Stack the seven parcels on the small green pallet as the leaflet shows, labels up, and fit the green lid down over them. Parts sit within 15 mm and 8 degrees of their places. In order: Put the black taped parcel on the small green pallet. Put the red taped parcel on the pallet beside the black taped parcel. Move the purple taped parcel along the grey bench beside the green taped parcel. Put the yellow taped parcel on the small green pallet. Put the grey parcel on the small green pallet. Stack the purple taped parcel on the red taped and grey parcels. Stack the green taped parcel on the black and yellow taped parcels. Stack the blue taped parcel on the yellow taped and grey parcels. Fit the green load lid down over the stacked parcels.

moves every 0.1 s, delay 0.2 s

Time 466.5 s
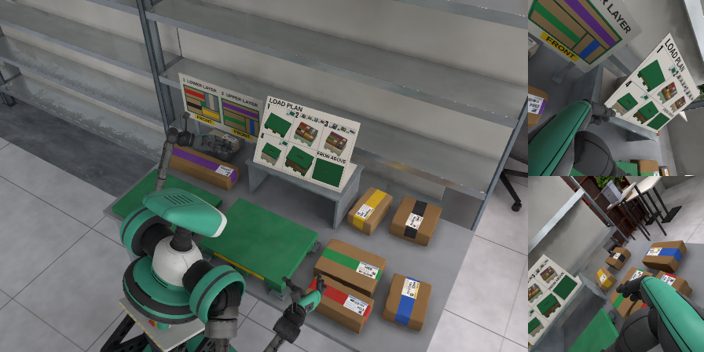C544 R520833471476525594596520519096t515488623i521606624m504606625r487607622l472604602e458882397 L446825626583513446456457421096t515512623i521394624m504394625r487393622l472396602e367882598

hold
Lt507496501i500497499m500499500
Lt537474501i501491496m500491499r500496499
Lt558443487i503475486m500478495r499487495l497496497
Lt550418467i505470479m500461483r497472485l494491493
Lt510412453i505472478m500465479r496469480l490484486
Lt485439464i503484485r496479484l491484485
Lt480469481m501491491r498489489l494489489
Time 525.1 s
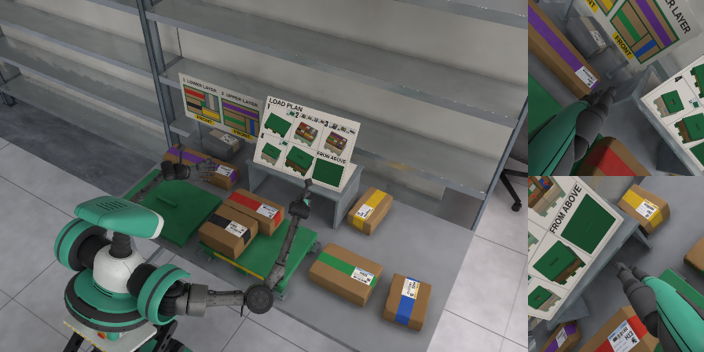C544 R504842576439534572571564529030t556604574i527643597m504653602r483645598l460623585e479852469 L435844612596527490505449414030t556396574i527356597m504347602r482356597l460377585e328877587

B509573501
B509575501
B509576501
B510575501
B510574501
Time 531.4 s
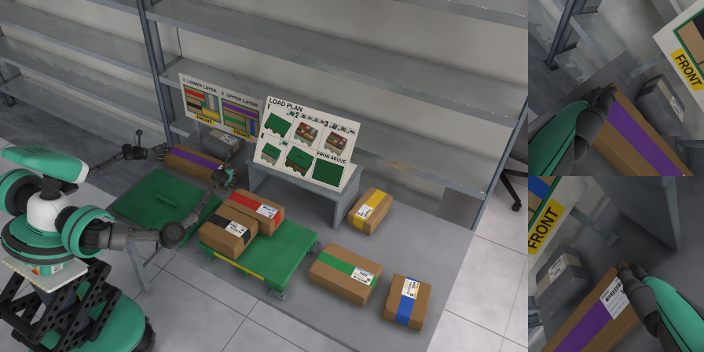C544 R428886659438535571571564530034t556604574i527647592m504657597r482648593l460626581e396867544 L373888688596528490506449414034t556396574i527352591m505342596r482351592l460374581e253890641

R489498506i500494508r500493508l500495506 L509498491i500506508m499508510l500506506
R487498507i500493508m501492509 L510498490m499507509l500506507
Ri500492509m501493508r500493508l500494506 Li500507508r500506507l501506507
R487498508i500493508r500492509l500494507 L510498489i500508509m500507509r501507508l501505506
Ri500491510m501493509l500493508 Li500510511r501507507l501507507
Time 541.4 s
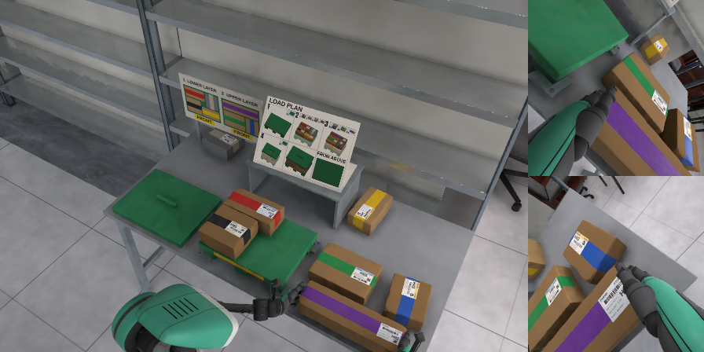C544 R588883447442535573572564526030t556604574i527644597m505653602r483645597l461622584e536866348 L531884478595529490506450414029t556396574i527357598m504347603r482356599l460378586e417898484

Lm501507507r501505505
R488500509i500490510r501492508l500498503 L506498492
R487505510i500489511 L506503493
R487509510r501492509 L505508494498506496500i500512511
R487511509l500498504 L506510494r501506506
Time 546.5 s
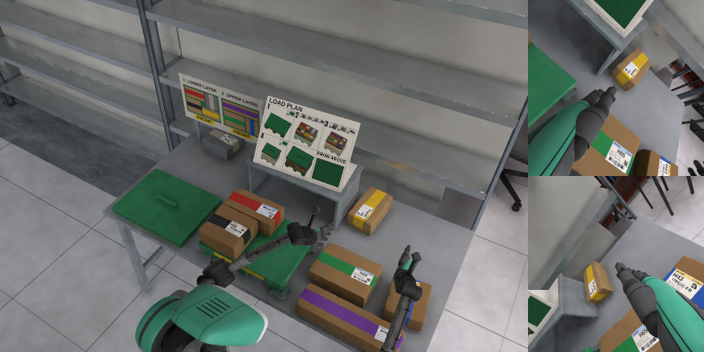C544 R596846510440524576576546545028t556604574i526640601m504653602r482645598l460622585e570857395 L561853526588544483509448415029t556396574i527357597m505347602r482355598l460379588e452865497

B536454535
B537454535
B537454534
B536455533
B535457533
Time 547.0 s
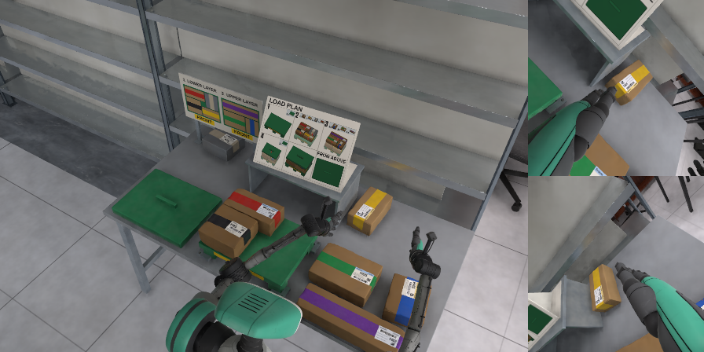C544 R609846529431524568570546554028t556604574i526640601m504653602r482645598l460622585e597857412 L572853541590544494519448417029t556396574i527357597m505347602r482355598l460379588e467865499

B533460531
Ll500501501 B530462529
Ll500498497 B527465526
B525468523
B522473520
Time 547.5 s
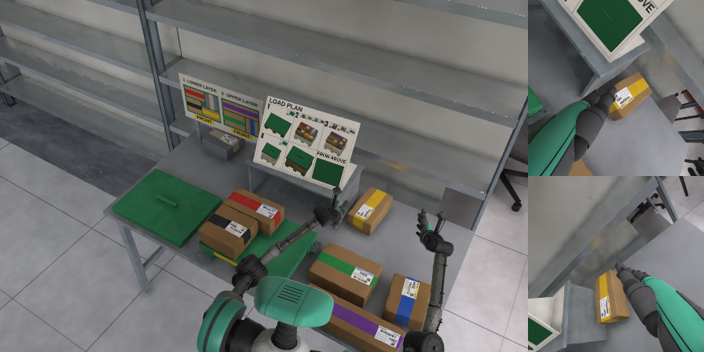C544 R618847548424524560564546562028t556604574i526640601m504653602r482645598l460622585e618857429 L580854556590544503528448420029t556396574i527357597m505347602r482355598l461380589e480865502

B518477517
B513483513
B509488509
B505493505
hold
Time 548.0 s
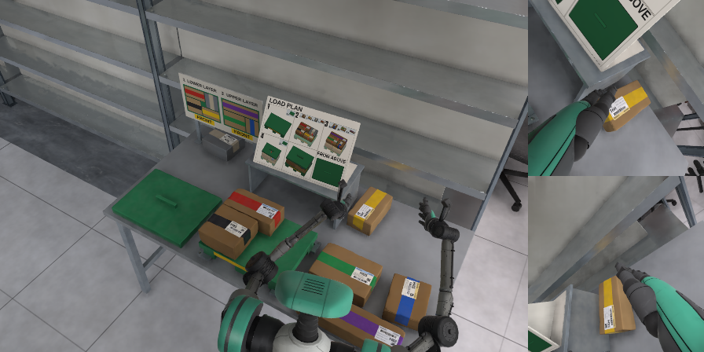C544 R623847559420524555560546565028t556604574i526641601m504653602r482645598l460622585e629857439 L584854564589544509533448422029t556396574i527357597m505347602r482355598l461379588e487865504

hold
hold
hold
hold
R497506505501500500500 L501507504500501501500
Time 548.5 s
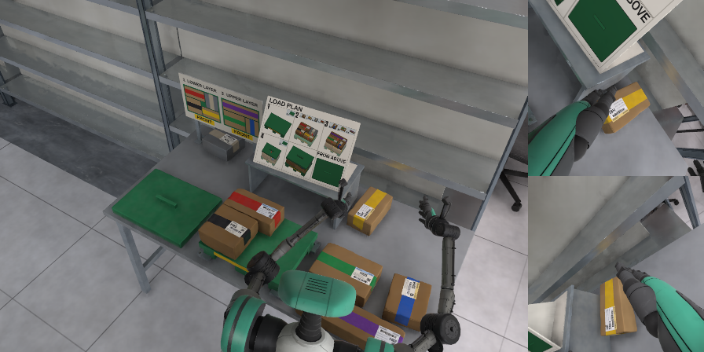C544 R623846560420524555560546566028t556604574i526641601m504653602r482645598l460622585e630857439 L584853565589544510534448422029t556396574i527357597m505347602r482355598l461379588e487865504

R494513510502501499500i500499500 L502514508
R490521515502501499500i500503496 L503522513499502502500
R490524517503501499500 L504525515499502502500
R490521515503501500500 L504523513499502502500
R492516511502501500500 L503518509500501502500
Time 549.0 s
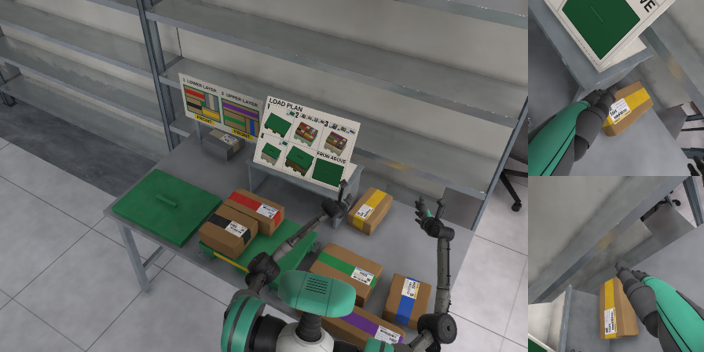C544 R620854565421523556560543567028t556604574i526640601m504653602r482645598l460622585e627861442 L585861570589546507533448421029t556396574i527357597m505347602r482355598l461379588e488866503

R496507505 L502509505l500501501
R498503501 Ll499498497
Ri500499500
Ri501503496
hold
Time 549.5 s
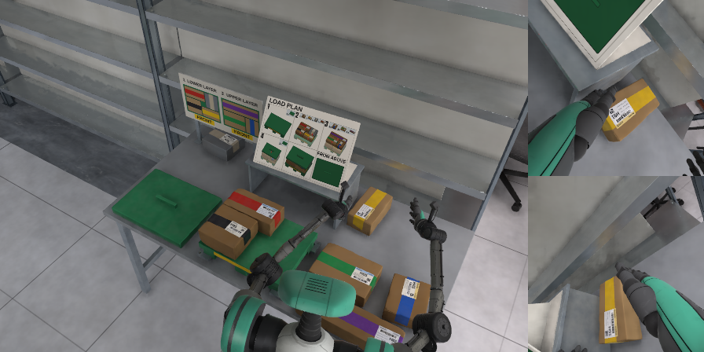C544 R617858568421522557561542567028t556604574i526640601m504653602r482645598l460622585e625863443 L586866572588547506533448421029t556396574i527357597m505347602r482355598l461380589e490866503

R499503502501500500500 L500503502
R496509507502500499500 L500510507500501501500
R493516511502501499500 L501516511500502502500
R492518513502501499500i500499500 L502518512499502502500
R492518512502501500500i500503496 L502518511
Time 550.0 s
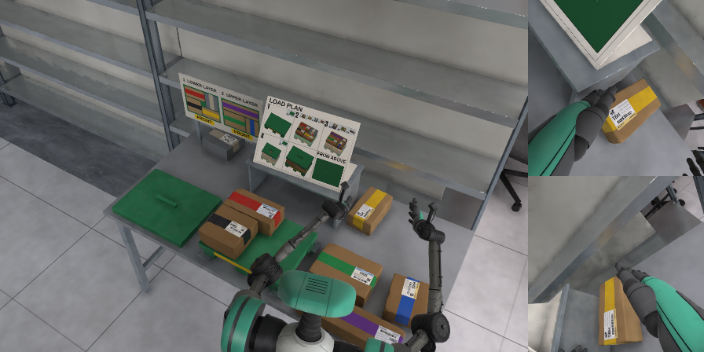C544 R616861570422522558561540568029t556604574i527641600m504653602r482645598l460622585e623865444 L586870575587549505533449421029t556396574i527357597m505347602r482355598l460379588e491866502

R492516512503501500500 L502518511500501502500
R492517512503501499500 L503519510500501502500
R491517512 L505518510500502502500
R493515510502501499500i500499500 L506516507
R495511507i500503497 L508510501500499500500
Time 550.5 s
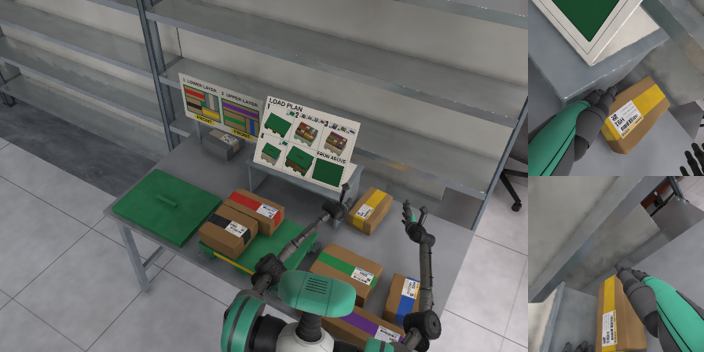C544 R612870577422520560562537569029t556604574i526641600m504653602r482645598l460622585e618868448 L588880580586551501532449420029t556396574i527357597m505347603r482355598l460379588e495864501

R497506504 L510506495499496498500
L511502492498495497500
Ri500500499 L511500491498495496500l500501501
Ri500500499 L510500492498495496500l500498497
Ri500500499 L509500493499495496500
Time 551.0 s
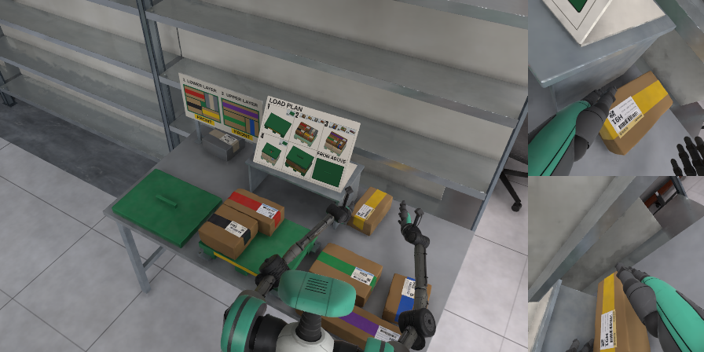C544 R610873579423519561563536569029t556604574i526642599m504653602r482645598l460622585e616869450 L593883579587548505534446423030t556396574i527357597m505347602r483354597l460380588e499865500

Ri501503496 L509500494499496495500
L509500494499495496500e501502499
L509500494499495497500r499502502e503500498
L509499495500494498500e505498498
Ri500503496 L509499495500494498500e507497497
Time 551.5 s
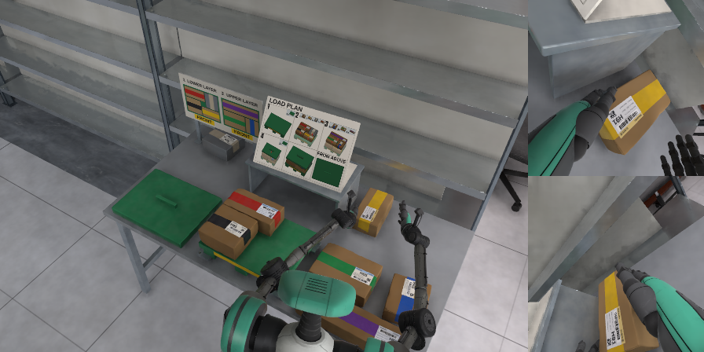C544 R610874579423519561563536569028t556604574i527640601m504653602r482645598l460622585e616869449 L597883577589543512537443427030t556396574i527357597m505347602r483354596l461379588e500866499

L509499496500493499500r500502502e508494498
L509499497500494500500e509493498
L509500497500494500500e509493498
L508499497500494500500r500502503e509492497
L506499498500495500500e507493497
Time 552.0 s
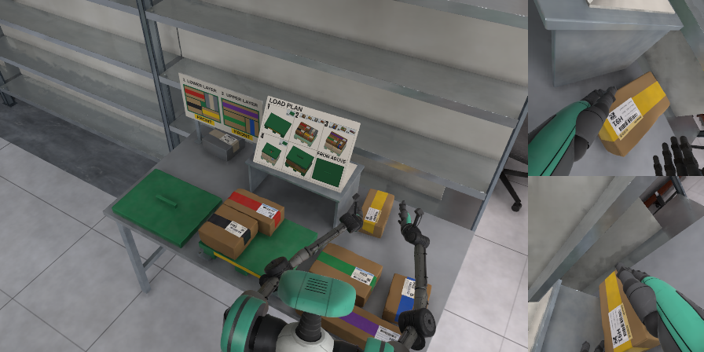C544 R610874579423519561563536569028t556604574i526640601m504653602r482645598l460622585e616869449 L602883575588542522545442432030t556396574i527357597m505347602r482355597l461379588e504864497

hold
hold
hold
hold
Lr500501501
hold
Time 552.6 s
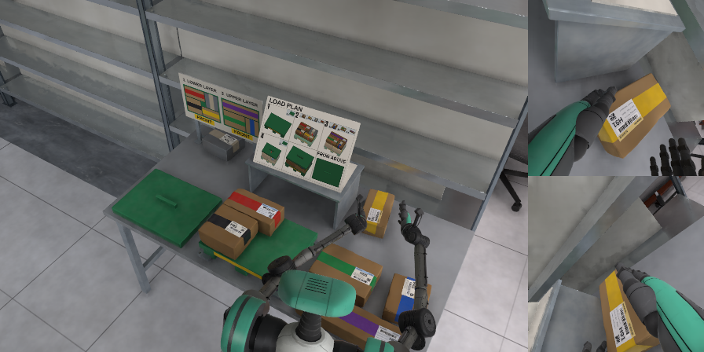C544 R610873579423519561563536569028t556604574i526641601m504653602r482645598l460622585e616869449 L603883575587542526548442434030t556396574i527357597m505347602r482356598l461379588e506862497

L501500499
hold
L501500499l500501501
Lr500501501l499498497
Ri500499500
Ri500503496
R500498500 L500498500
R500491500 L500491500
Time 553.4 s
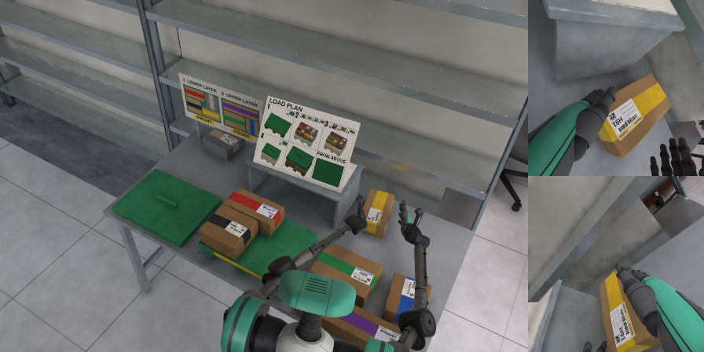C544 R610873579423519561563536569028t556604574i526639602m504653602r482645598l460622585e616869449 L604883575587542526548442434030t556396574i527357597m505347602r482355597l460380588e506862497

R500483500 L500483501e498487504
R499477499 L500476501501501499500l500498497e495483507
R499476500500501500500 L498474503502502498500e493483508
R498478501498502501500i500499500 L497474505503504497500e490490508
R497478503497504501500i501503496 L496472508506507496500e488494508
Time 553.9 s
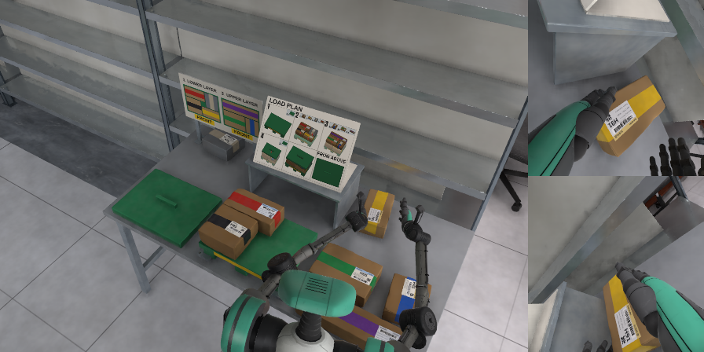C544 R610867579423519561563536569028t556604574i526641601m504653602r482645598l460622585e617866450 L604876575587541525547442433030t556396574i527357597m505347602r482355598l461379588e504857499

R496479504496505501500 L494472511508510495500r500500499
R495480505496506502500 L492471515510511494500r500499499
R495496505495506502500 L492487515510511493500
R496514504495505501500i500503496 L493505513509510494500
R498523503497503501500i500499500e499504500 L495518510506507496500
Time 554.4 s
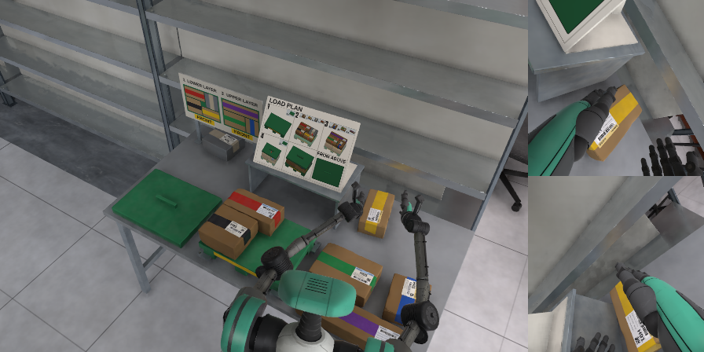C544 R609857581428521566568541561028t556604574i527641600m504653602r482645598l460622585e616860452 L601862580593532517532449420030t556396574i527357597m505347602r482355597l461380588e498855502

R498520502499502501500i500503496e500505499 L497517506504504497500
R499511500e500503499 L498510502
R499504499e500502500
Re500500501
hold
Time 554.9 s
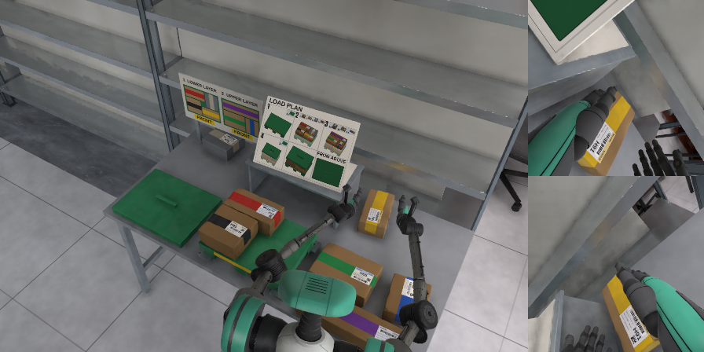C544 R608866582430523568570545556028t556604574i526641601m504653602r482645598l460622585e616862452 L599868584596525511522455413030t556396574i527357597m505347602r482355597l461380588e494860503

Ri500499500
R499504500i500503497 L500504500
R499513500499500500500 L500512501501501499500
R499524501499501500500 L499522502502502499500
R499533501499501500500i500500499 L498531504502503498500
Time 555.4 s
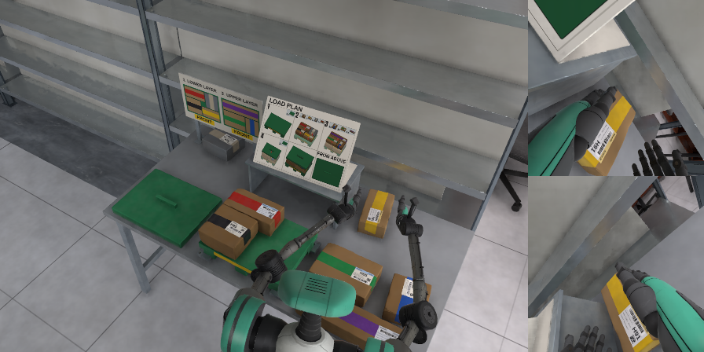C544 R608868582430524568570545556029t556604574i526642600m504653602r482645598l460622585e615862452 L599870584596525511521455413030t556396574i527357597m505347602r482355597l461379588e495861502

R499538501498502500500i500500499 L498534504502503498500
R500536501i500500499 L498533504502503498500
R497528502499501501500i501503496 L500525502502503498500
R493517503 L504517499502502499500
R486507505500499501500 L512507494501502499500
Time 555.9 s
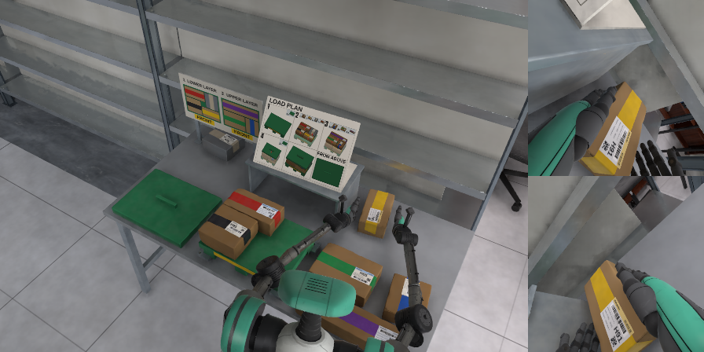C544 R607885583432525569571546553028t556604574i526640601m504653602r482645598l460622585e612869452 L599886586597522506515458411030t556396574i527357597m505347602r482355597l461379588e496867500

R481502507 L518501491500502499500
R478500508500498501500i500503496 L520499490499502499500e518490495
R480499508501498501500 L519499491e517488495
R481499506r500500499 L518498490500502499500m500501501l499499498e515490495
R483499505i499496504r500498502l500499501 L515498490i500501502e510495496
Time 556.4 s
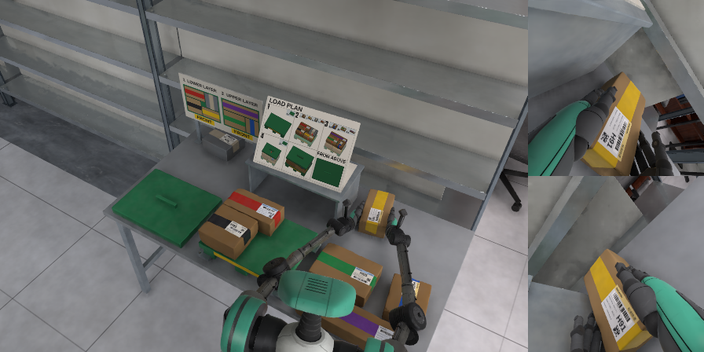C544 R601887586431524569570547554032t556604574i527645595m504655600r482647595l460624583e608869454 L605888584597522505514459410032t556396574i527354593m505344599r482353595l461376585e503864498

Ri499496504l500498504 Li500504506m499504504l500503503
Rm500496505 Li501505507m500505506r501504505
Ri499495505m500495505l500498503 Li501504506r501505506l500504504
R486497502i499494505m500495506r499496505l501496505 L510496488i501505506m500504505l500504504
R485490500m500494506 L509490486m500505506r501505506l500503501
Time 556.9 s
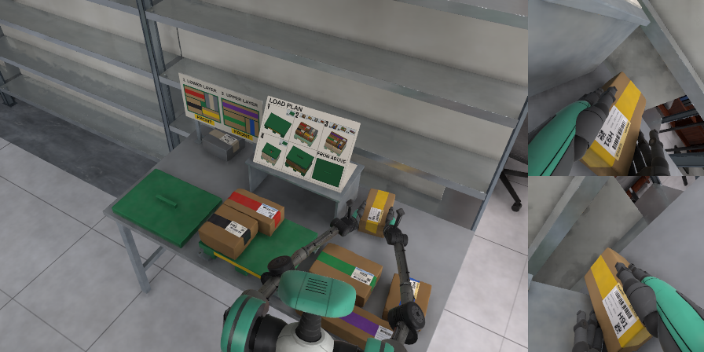C544 R600887586433525569572546553033t556604574i527647593m504657598r483648593l460626582e608869455 L606888584597524507517460410033t556396574i527353593m504344598r482353594l460376583e505862497

R484481498r499495506l500495506 L508481483i501505506m500505507r501506506l500505503
R483467495i500492507r500494507e510493496 L506468479i501506507m500506507r501506506l500503501
R481455492i500493508m502495506r501493508l502494506 L504458477r501506507l500504502
R480447490503495503500i501492509m503494507l502494507 L504450474i501505505m501504505l500502501
R478444488i501493509m503494507r502493508 L503447473i501506506m501506506
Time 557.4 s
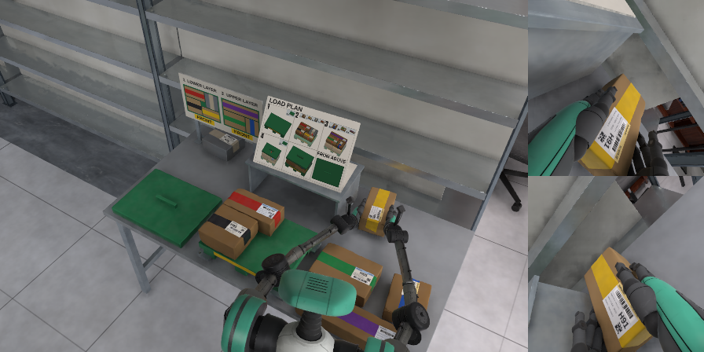C544 R599878584433526570572547551033t556604574i526646591m503656598r481647594l458625583e613866453 L605878582597523508517459410031t556396574i527355596m504345601r482354596l460377583e497863501

R477442485i501492510m503493508r502493508l503495506 L502446471i501505505m501505506r501506507l500501502e483490509
R475443482i502492510m503493508r502493509l503494507 L501447468i501507506m500505505r501507508e484488509
R473444478m503492509r502492509 L499448464499506496500i501505504m500506506l500502503e484489507
R472447475i502491510m503492509r503491509l503494507 L498451461i501506505l500502503e485491506
R470449471m503492510r502491509 L496453457i501504502m500507507l500502503
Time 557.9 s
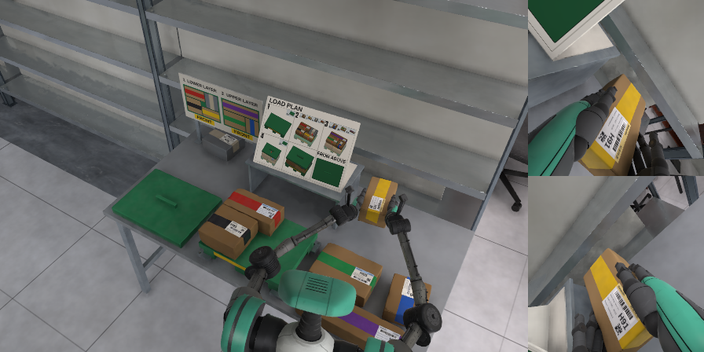C544 R595854574434527570572547550032t556604574i526645593m504655599r481647596l459624583e620861449 L600854572597523508517459410031t556396574i527355596m504345600r482354596l460377583e487858506

R468454469i501492509m503491510l503493507 L495457454i500504503l500502503
R467457466i501493508r502492509e511492490 L494460452i501503502r501507507
R466461464503493504500i500493508l502493507e511492489 L493462450i501503502m500507508
R465465461m501492508l502493508 L491465448i501505504r502509509
R465468460l501494507 L491468447i501506506r502510511l501503505e487494502
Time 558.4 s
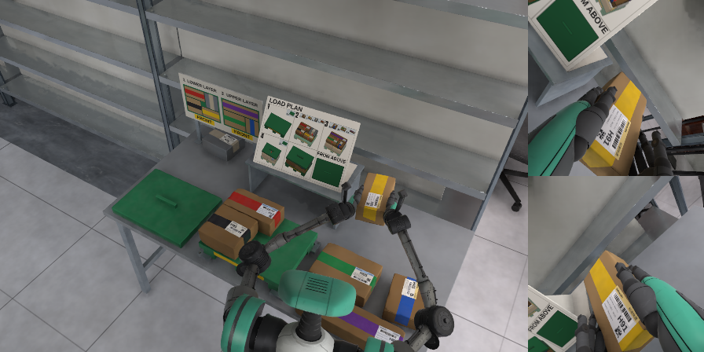C544 R588833557434527570573546551029t556604574i528642598m506653603r483645597l461623584e627855443 L593834554597523509518459411033t556396574i527352590m504343597r482352594l459376582e478853508

R466474463i499495506r500492508l501493508 L492473450i501507508m501509511r502510510e490494502
R468477468i499495505m500493507 L494477455i501507509m501510511r502510511
R472484476 L498483463i501508510m501511513l501506507
R476487484i499497503m500493507l501493507 L502486472i501508511m501513514r502512513l501505507
R481493493i499495505 L506491480i501509511r502511512
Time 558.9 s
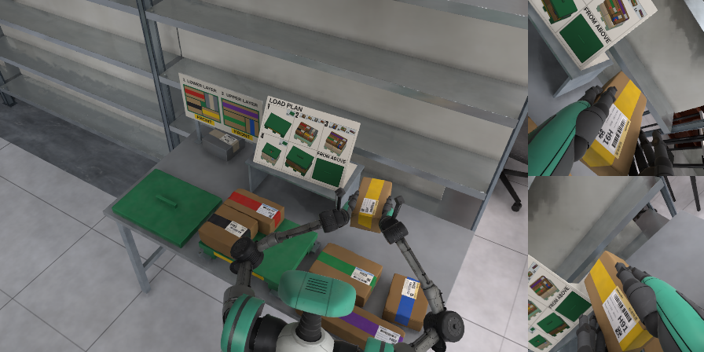C544 R580822538434527570573546550029t556604574i527643598m505653602r483645597l461624584e631852438 L584823536597524509518459411033t556396574i527353590m504343597r482353594l459375583e473849509

Rr500491509l501493508 Li501509511m502514515
R485498502l501492508 Lm502514515r503512512
Lm502515515r503512513l501506507
Rr501490510l501491509 Li500508510m502514514r503513513
Rm501492509 L511498488499507495500i500508510l501505506 B498498504
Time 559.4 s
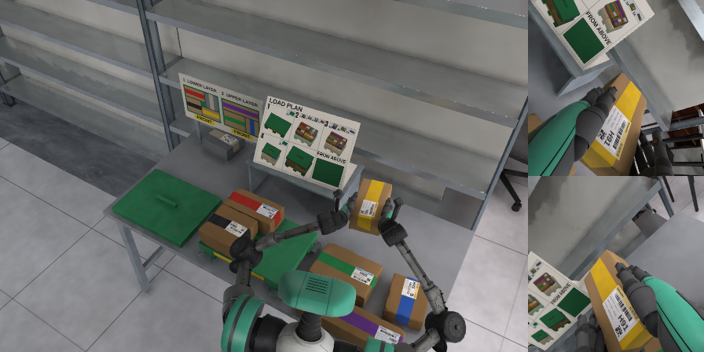C544 R579820536434528570573546550030t556604574i526644596m504654601r482646596l460624584e632851438 L583822533597524509518459411032t556396574i527354593m504345600r482354596l460376584e472848509

Li500509511m501514514r502512512l501505506 B493494514
Rm501491509l502491509 Li500511512m501515514l501505505 B486488528
Rm501492508r502490511 Li500510511 B478481543
Ri500493507r502489511 Li499511511l501504504 B472474556
Rm501491509l502490510 B467469566
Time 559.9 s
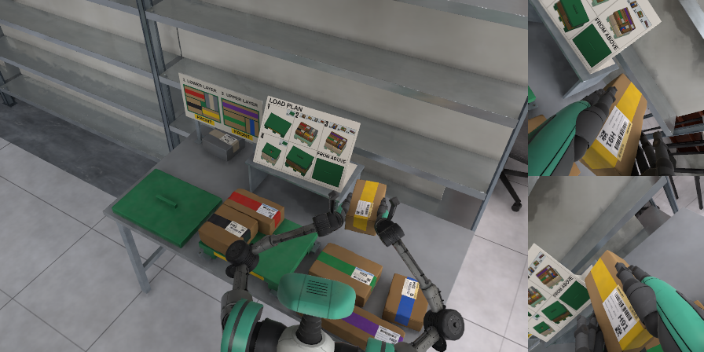C544 R571821534430528565569546555031t556604574i526644596m504654601r482646596l460624584e630851440 L575822532596524516525459412030t556396574i528356596m504347603r483356599l461379587e466848500

B463466573
Rm502491510 Li499509509m501512511r502510509l500503502 B461464578
Ri501493508l502490510 Ll500502501 B462464579
Rr502488511l502490511 Lr502509508l500502500 B463465575
Rm502491509 Ll500501499 B466469568
